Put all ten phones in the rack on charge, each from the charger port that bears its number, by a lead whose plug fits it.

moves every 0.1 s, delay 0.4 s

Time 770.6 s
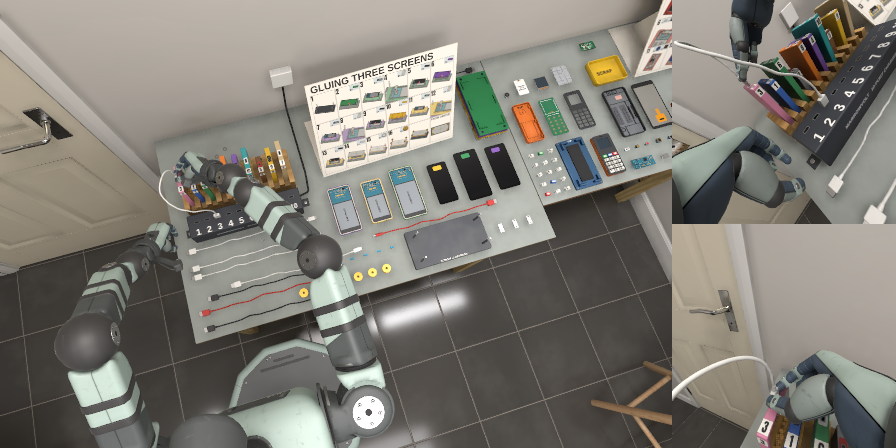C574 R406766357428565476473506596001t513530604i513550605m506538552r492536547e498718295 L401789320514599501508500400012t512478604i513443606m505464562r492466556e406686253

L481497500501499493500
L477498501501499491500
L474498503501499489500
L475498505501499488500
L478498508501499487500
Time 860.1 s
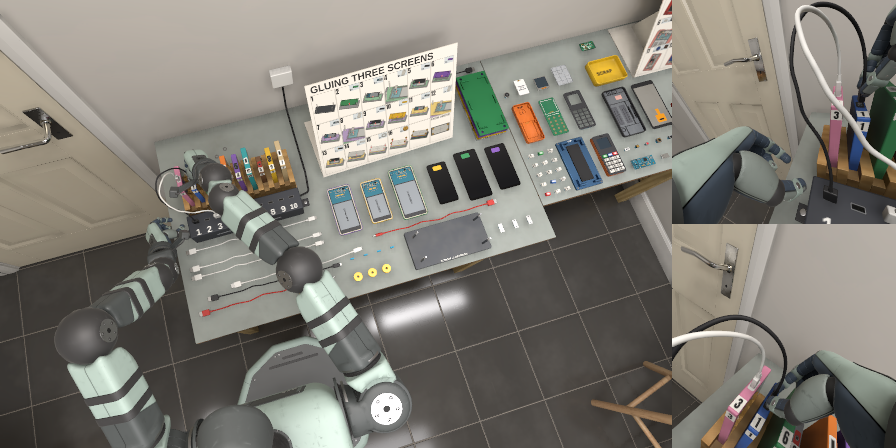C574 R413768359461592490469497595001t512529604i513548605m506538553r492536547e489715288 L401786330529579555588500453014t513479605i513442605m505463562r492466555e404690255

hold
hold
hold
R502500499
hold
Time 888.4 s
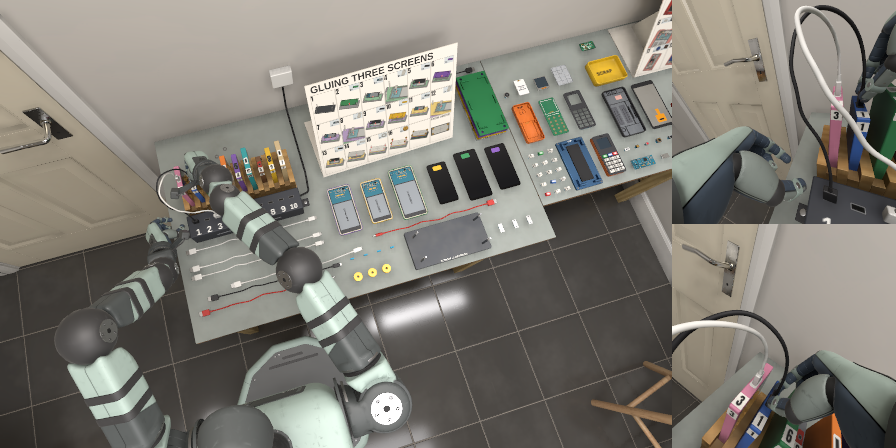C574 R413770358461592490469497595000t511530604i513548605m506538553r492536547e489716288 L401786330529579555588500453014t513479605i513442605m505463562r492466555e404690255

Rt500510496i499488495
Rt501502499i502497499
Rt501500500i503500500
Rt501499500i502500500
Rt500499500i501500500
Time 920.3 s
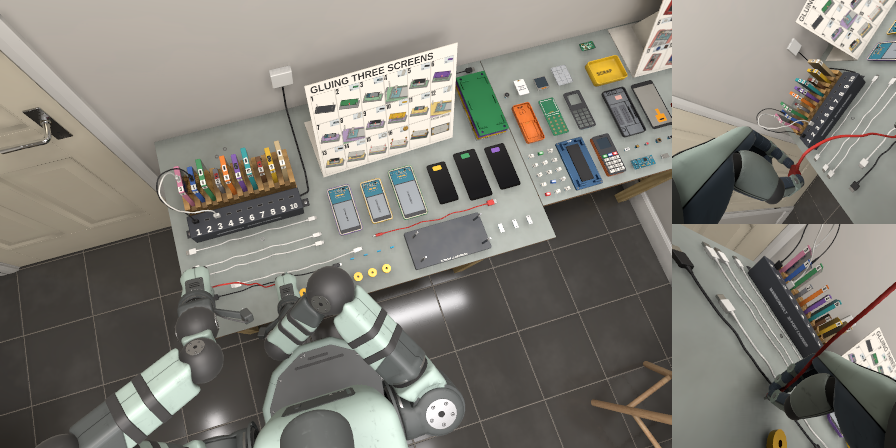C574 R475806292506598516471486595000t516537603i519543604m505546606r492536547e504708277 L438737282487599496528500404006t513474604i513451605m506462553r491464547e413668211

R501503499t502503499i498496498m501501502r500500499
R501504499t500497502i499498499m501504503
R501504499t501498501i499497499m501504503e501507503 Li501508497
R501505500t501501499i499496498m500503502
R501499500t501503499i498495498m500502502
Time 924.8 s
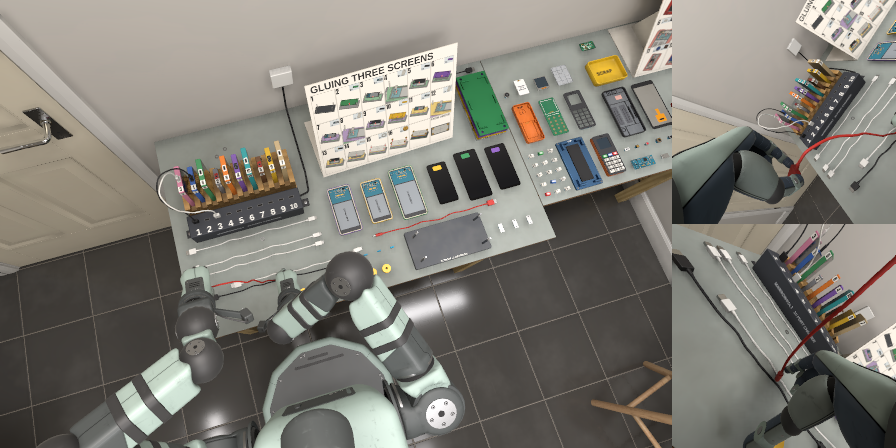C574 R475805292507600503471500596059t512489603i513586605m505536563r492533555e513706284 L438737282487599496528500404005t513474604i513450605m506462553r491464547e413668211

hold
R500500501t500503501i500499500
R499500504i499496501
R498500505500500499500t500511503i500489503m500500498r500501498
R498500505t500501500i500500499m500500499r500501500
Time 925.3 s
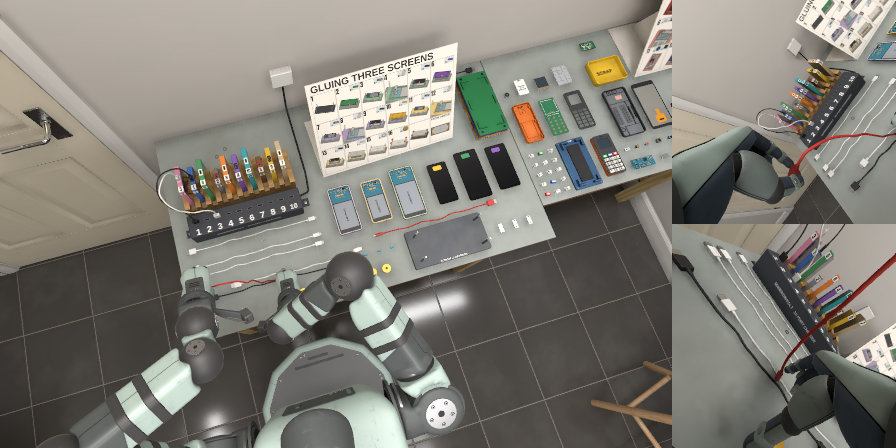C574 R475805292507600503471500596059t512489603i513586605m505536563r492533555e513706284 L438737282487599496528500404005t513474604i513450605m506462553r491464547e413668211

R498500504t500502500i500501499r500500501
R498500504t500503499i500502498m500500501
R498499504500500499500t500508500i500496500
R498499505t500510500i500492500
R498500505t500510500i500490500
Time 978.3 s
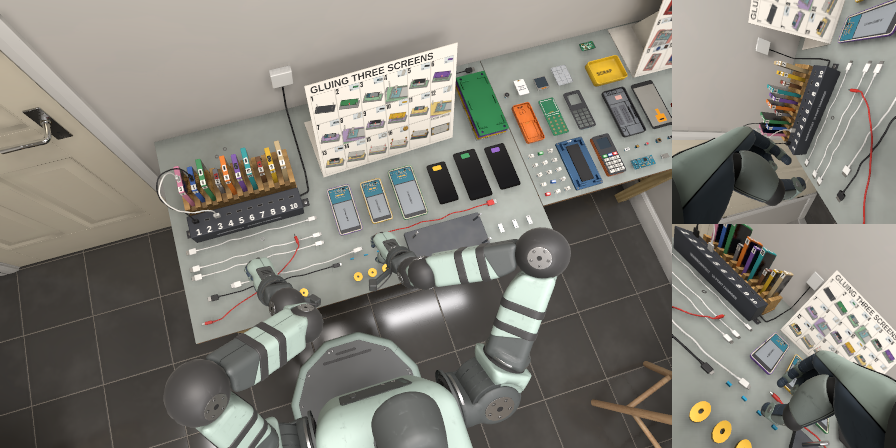C574 R534784312487599496471500596015t513520605i513558605m505537562r492534555e598691292 L459759289457589487528500404011t513478605i513444605m505463562r492467555e456670236

L482517488498500509500
L482519487498500508500e515509519
L481519487497500508500e521509520
L482519487497500508500
L484520487498500508500e522518526
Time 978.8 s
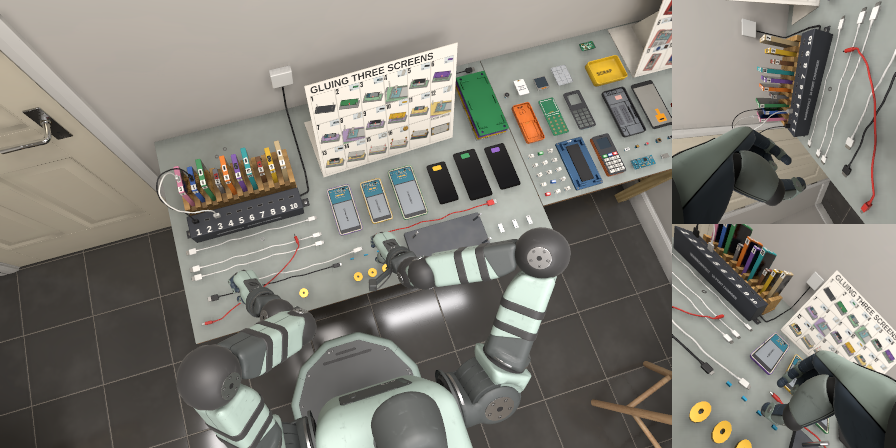C574 R534784312487599496471500596015t513520605i513558605m505537562r492534555e598691292 L448768283444581484528500404011t513478605i513444605m505463562r492467555e460673243

L484521488498500509500e529524528
L484522488497500511500
L484524488497500512500
L485525487497500512500
L486526488497500512500
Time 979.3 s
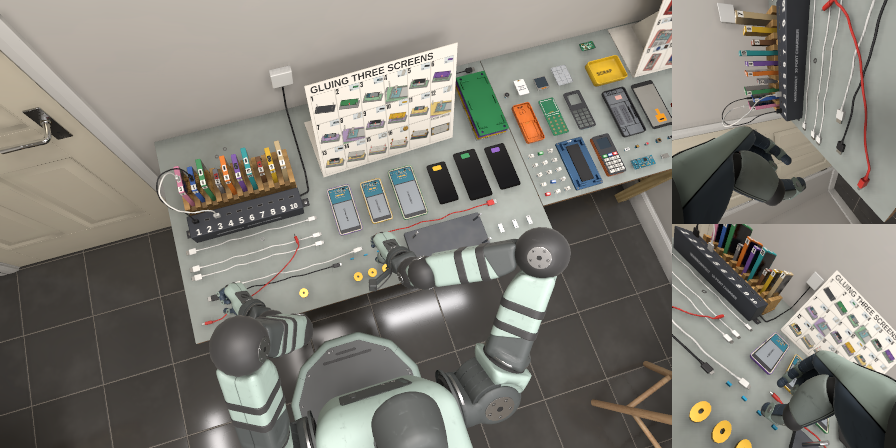C574 R534784312487599496471500596015t513520605i513558605m505537562r492534555e597691292 L439777277434573481528500404011t513478605i513444605m505463562r492467555e469678252

L487526489497500512500
L488527491496500513500
L489527492496500512500
L492526494497500511500
L494524496498500510500
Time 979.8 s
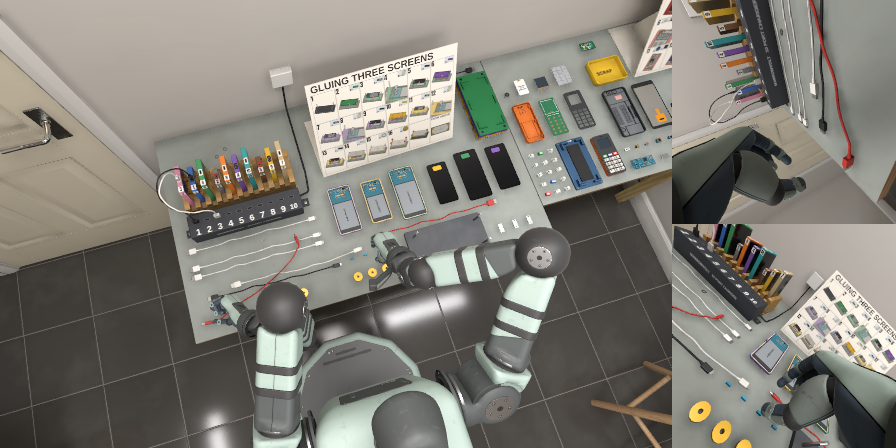C574 R534784312487599496471500596015t513520605i513558605m505537562r492534555e597691292 L431790271420556477528500404011t513478605i513444605m505463562r492467555e482699268

L496519498498500507500
L496514499498500505500
L497507500
hold
hold
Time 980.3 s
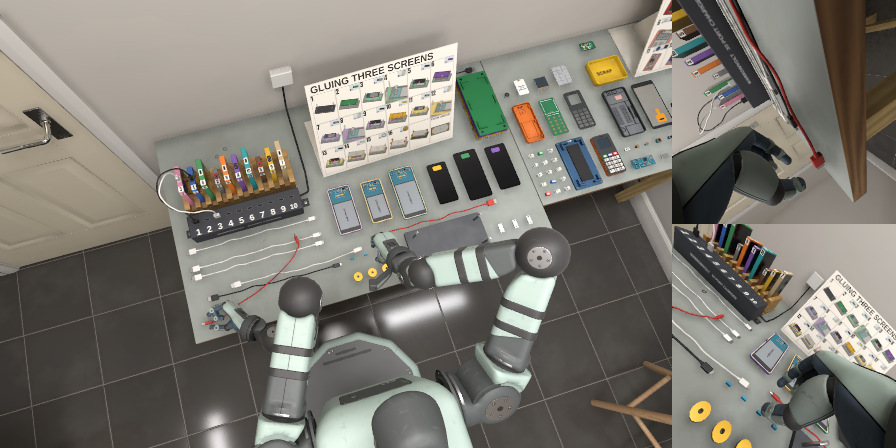C574 R534784312487599496471500596015t513520605i513558605m505537562r492534555e598691292 L426802269411538474528500404011t513478605i513444605m505463562r492467555e489726275

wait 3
L499502498
L498505498
L498506498
L498506498
L498505498
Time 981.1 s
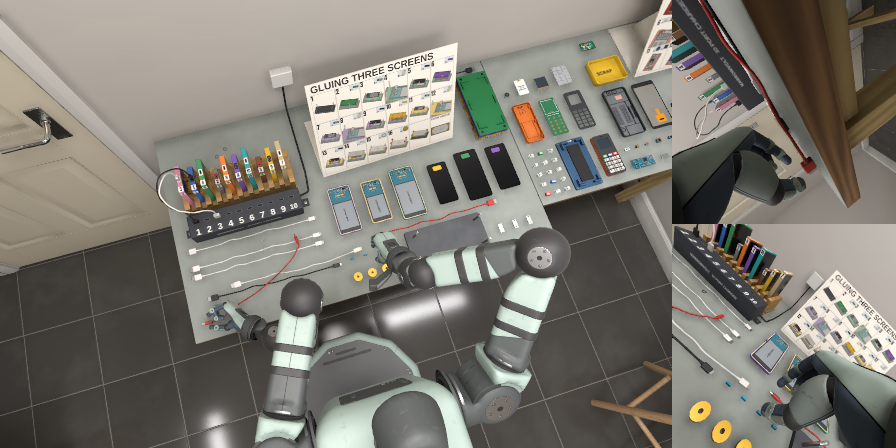C574 R534784312487599496471500596015t513520605i513558605m505537562r492534555e598691292 L425805269410535473528499404011t513478605i513444605m505463562r492467555e489732275

L499504498
L500504499
L500504499
L500504499
hold
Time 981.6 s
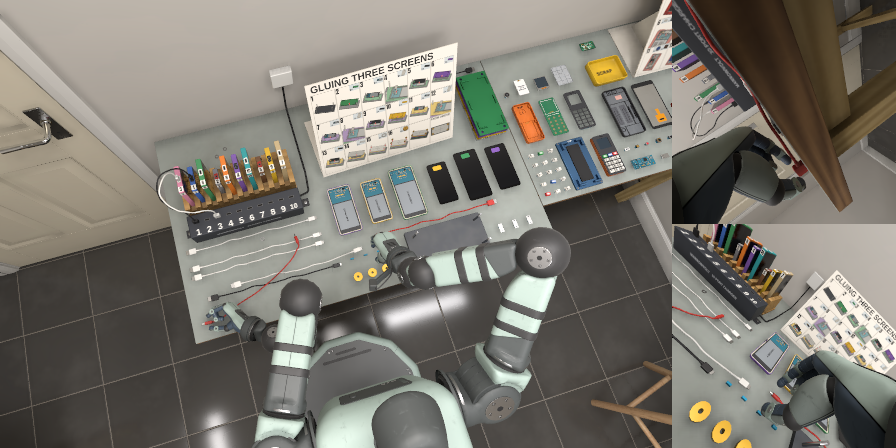C574 R534784312487599496471500596015t513520605i513558605m505537562r492534555e598691292 L424808268410535473528499404011t513478605i513444605m505463562r492467555e488735275

hold
hold
hold
hold
hold
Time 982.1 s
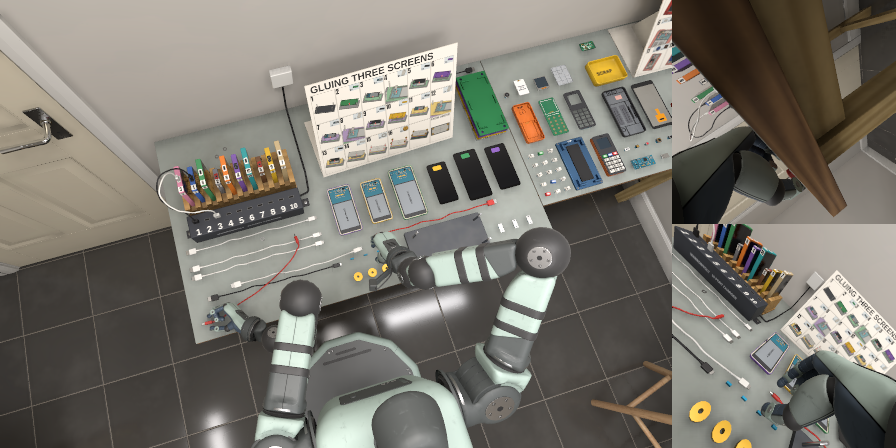C574 R534784312487599496471500596015t513520605i513558605m505537562r492534555e598691292 L424810268410535473528499404011t513478605i513444605m505463562r492467555e488737275

L500500498
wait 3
Lt500497500i500502500
Lt500494500i500505500
Lt500494500
Lt500495500i501505500
Lt500495500i501505500
Lt500495500i501505500
Lt500495500i500505500
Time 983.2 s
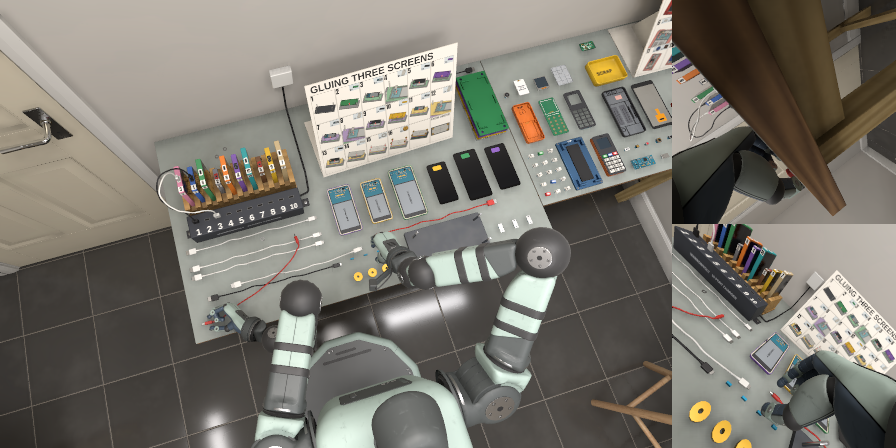C574 R534784312487599496471500596015t513520605i513558605m505537562r492534555e598691292 L424810268410535473528499404008t513475605i513446605m505464562r492467555e488737275

Lt501494498i501506498
Lt502485493i503515493m500500498r500499498
Lt503477489i505523488m500500497r500500497
Lt503476488i504523487
Lt503477489m500500497r500500498
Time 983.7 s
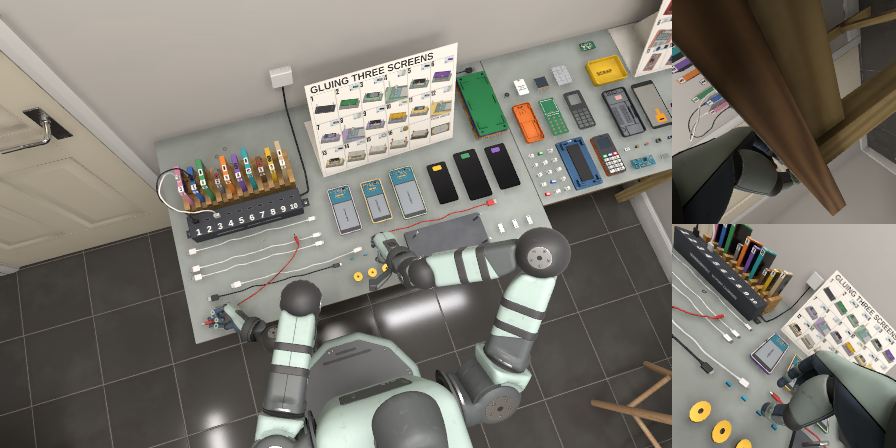C574 R534784312487599496471500596015t513520605i513558605m505537562r492534555e598691292 L424810268410535473528499404000t513469605i513451606m505464562r492467555e488737275

Li505523488r500500498
Lt504477489m500500497r500500498
Lr500500498
hold
Lm500500498r500500498
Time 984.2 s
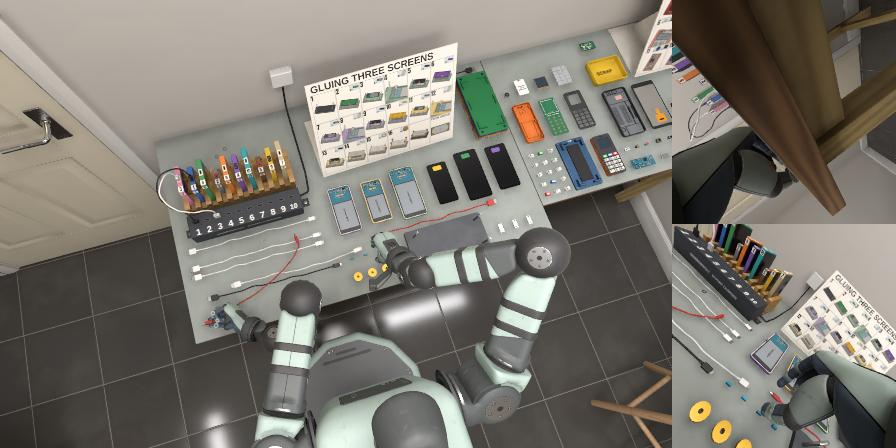C574 R534784312487599496471500596015t513520605i513558605m505537562r492534555e598691292 L424810268410535473528499404000t512467604i514453605m505463558r492466552e488737275

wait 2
L500497499m500500498r500499499
L500494499
L500490499501499500500
L501487498502500499500
L502485498502500496500t505477489m500499499r500499499
L502484500502500494500
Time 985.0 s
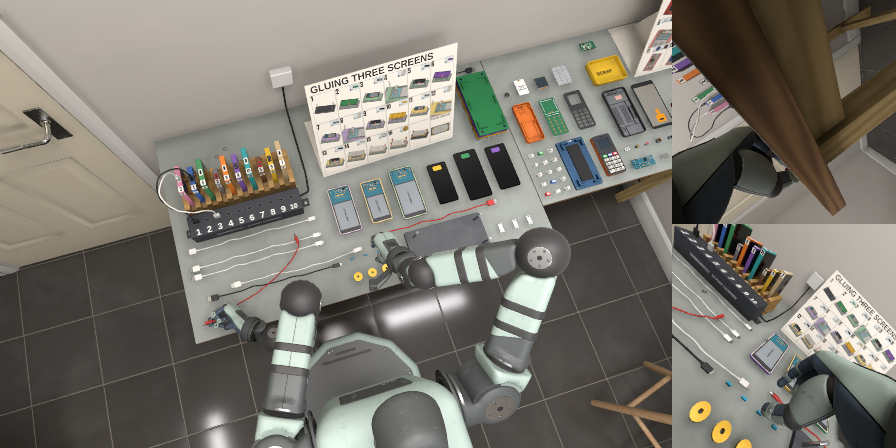C574 R534784312487599496471500596015t513520605i513558605m505537562r492534555e598691292 L424809268410535473528499404000t512467604i514453605m506463554r492466548e489736275

L502484501502500494500
L503486501502500494500
L502488501501500495500
L502491501501500496500
L501495500
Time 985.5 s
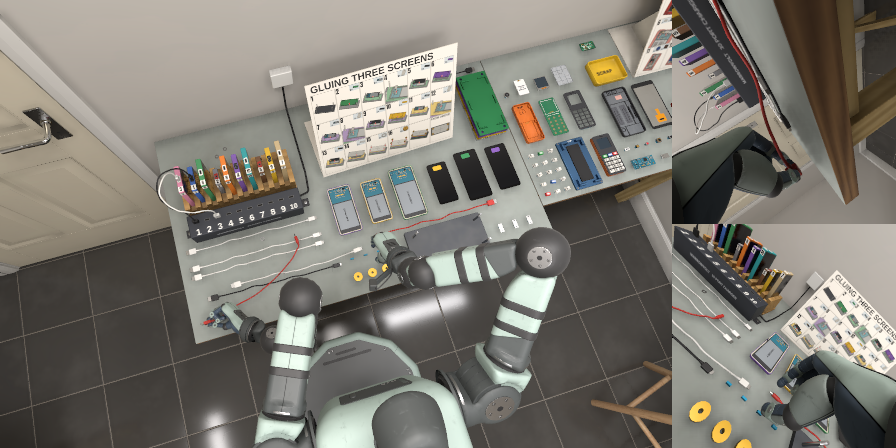C574 R534784312487599496471500596015t513520605i513558605m505537562r492534555e598691292 L425803268412540474529500404000t512467604i514453605m506462553r492464547e488728275

hold
hold
hold
hold
L499500499
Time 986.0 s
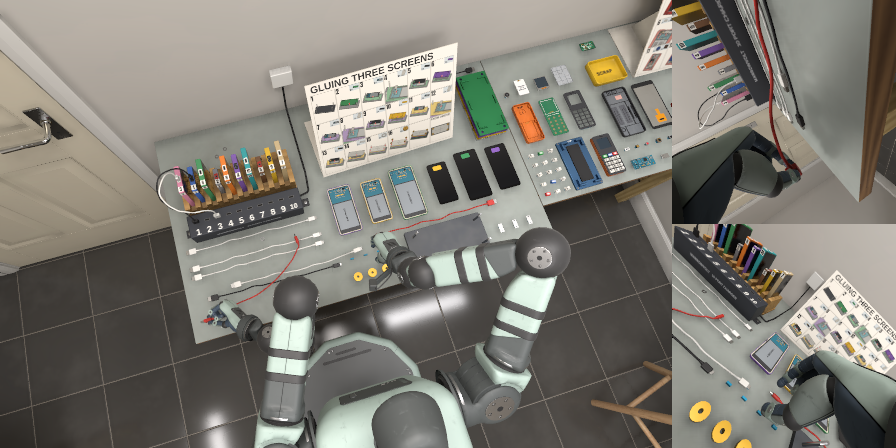C574 R534784312487599496471500596015t513520605i513558605m505537562r492534555e598691292 L426798269415547475528500404000t512467604i514453605m506462553r492464547e487718274

hold
L499500499
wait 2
L501497500501500499500
L503494502501499498500
L505490504501499497500
L505488505501498496500
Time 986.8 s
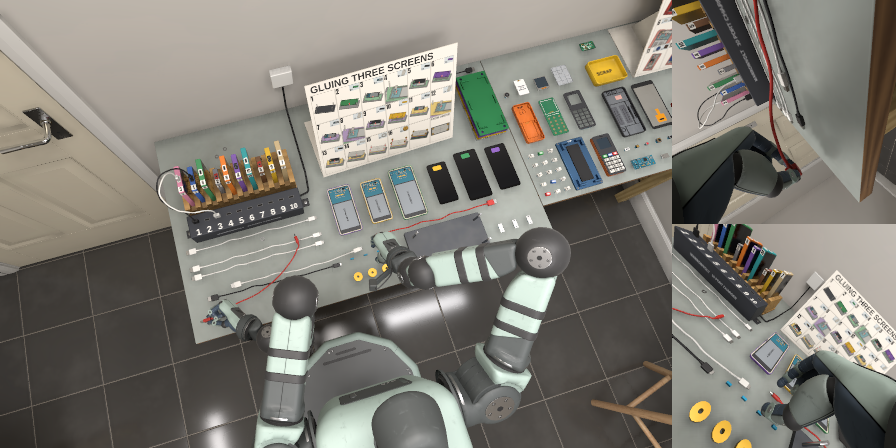C574 R534784312487599496471500596015t513520605i513558605m505537562r492534555e598691292 L426798269415547475529500404000t512467604i514453605m506462553r492464547e487719274

L506485507502498495500
L507483508502498494500
R499499499 L508482508502498494500
L508483507502498494500
R498499499 L508483508502498494500
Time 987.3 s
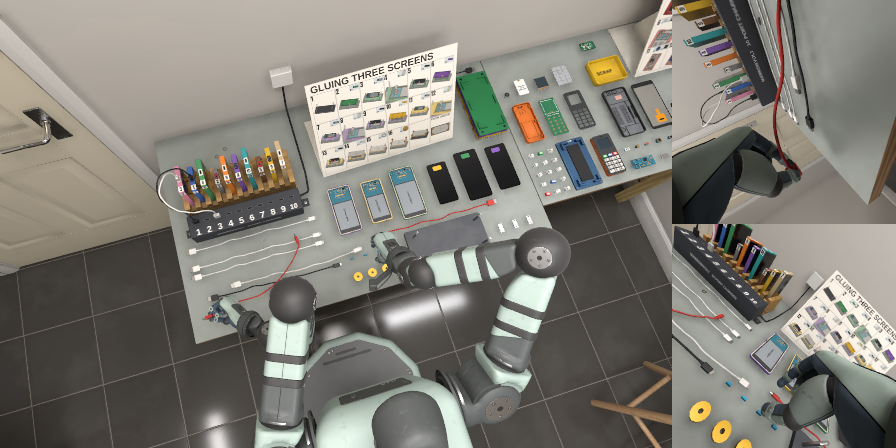C574 R534784312487599496471500596015t513520605i513558605m505537562r492534555e598691292 L429794272419552474531501405000t512467604i514453605m506462553r492464547e485708272

L508483508502498495500
L508484509502498495500
R499500499 L508484509502498494500
R498500499 L508483508502497494500e487478484
R498499499500501501500 L508483508502497495500
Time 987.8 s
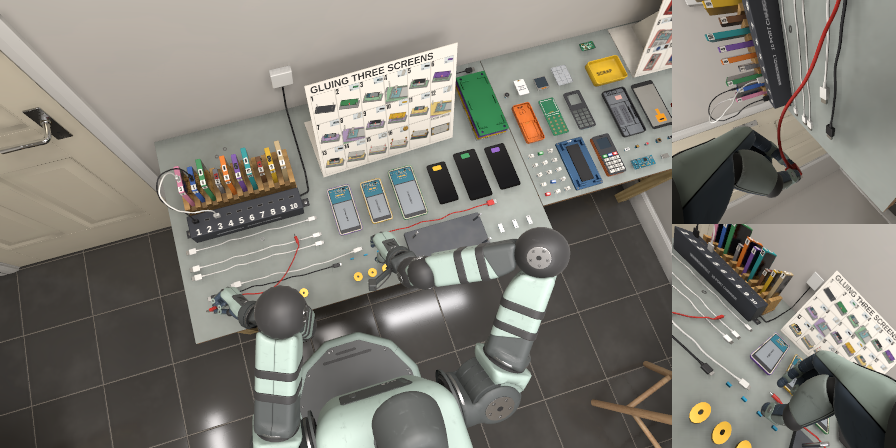C574 R533784312487599496471500596015t513520605i513558605m505537562r492534555e597691292 L433786276425560473534501406000t512467604i514453605m506462553r492464547e482695266

R498499498 L509483508502497495500
R499500498500501501500 L510484508502497496500
R499500498500501501500 L510484508502496496500
R499500499500502501500 L510484509503496496500
R498500499500502501500 L509485510503496496500
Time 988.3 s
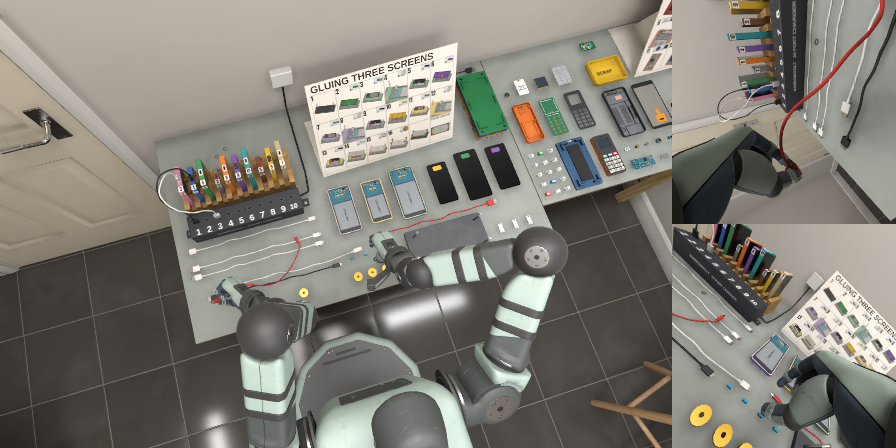C574 R533784312486599496472500596015t513520605i513558605m505537562r492534555e596691293 L438777282433569472538500408000t512467604i514453605m506462553r492464547e477681256

R497500499500501501500 L509485510502496496500
R497500498500501501500 L510486510502496496500
R497500498500501501500 L511486509502497496500
R496500498500502501500 L511486509502497496500
R496499499500502501500 L510486508502496495500
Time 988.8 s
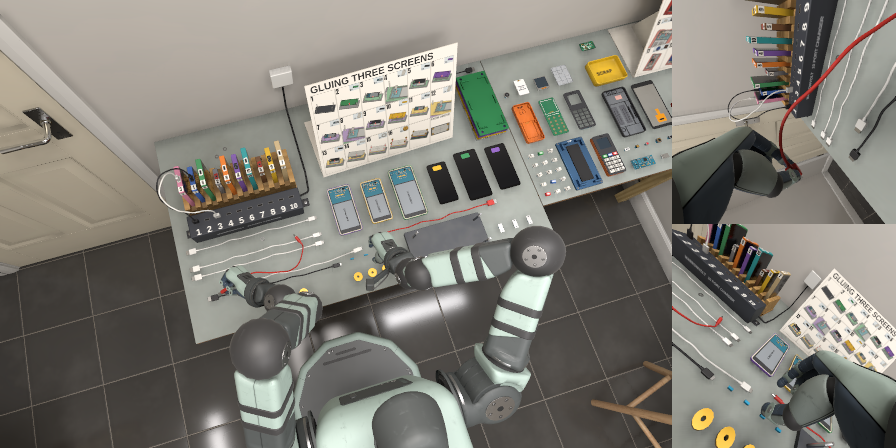C574 R532784312484599496474500597015t513520605i513558605m505537562r492534555e595691293 L443769287440574471545501411000t512467604i514453605m506462553r492464547e477675250

R496499499499501501500 L510485509503496495500
R496500499499501501500 L510485509503496496500
R497500499500502502500 L510484509502496496500
R497500499 L509484508502497496500
R496500499500501501500 L508484507502497496500
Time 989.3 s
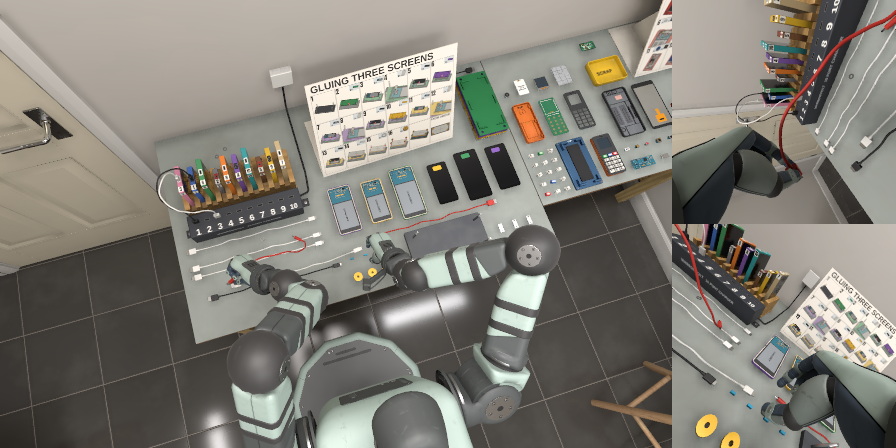C574 R530784312482598496477500597015t513520605i513558605m505537562r492534555e593691293 L449762292448580470551501414000t513467604i514453605m506462553r492464547e477671245

R495500499500502501500 L509484507503496496500
R494501499500503503500 L510484508503496496500
R494501499499503505500 L511483508502496497500
R493501499499504506500 L511482508502495497500
R493502500499504506500 L510482508503495497500
